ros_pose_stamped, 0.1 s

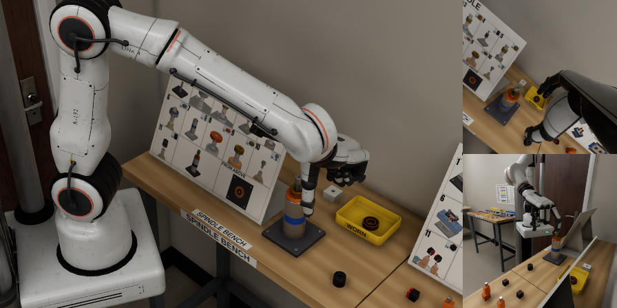R 535 -98 204, 5 6 -100, 80 60 7, 96, tips 22 7 177, 33 124 178, 9 124 178, -14 57 94, -30 56 84. Base. Camera 23 -1036 1078, 25 76 -60, 95 -31 1
pose: {position: {x: 0.5350, y: -0.0985, z: 0.2038}, orientation: {x: 0.447, y: 0.894, z: 0.038, w: 0.007}}
gripper: {position: 0.0961}
thumb: {thumb_x: 0.0215, thumb_y: 0.0070, thumb_z: 0.1769}
index: {index_x: 0.0335, index_y: 0.1244, index_z: 0.1780}
middle: {middle_x: 0.0091, middle_y: 0.1245, middle_z: 0.1778}
ring: {ring_x: -0.0137, ring_y: 0.0571, ring_z: 0.0936}
little: {little_x: -0.0302, little_y: 0.0556, little_z: 0.0842}
base: {forward: 0.0000, left: 0.0000, turn_left: 0.000}

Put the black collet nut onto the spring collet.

pose: {position: {x: 0.5442, y: -0.1376, z: 0.1721}, orientation: {x: 0.450, y: 0.892, z: 0.029, w: 0.008}}
gripper: {position: 0.0769}
thumb: {thumb_x: 0.0215, thumb_y: 0.0170, thumb_z: 0.1769}
index: {index_x: 0.0335, index_y: 0.1124, index_z: 0.1780}
middle: {middle_x: 0.0091, middle_y: 0.1125, middle_z: 0.1778}
ring: {ring_x: -0.0138, ring_y: 0.0575, ring_z: 0.0929}
little: {little_x: -0.0299, little_y: 0.0557, little_z: 0.0843}
base: {forward: 0.0001, left: 0.0000, turn_left: 0.000}
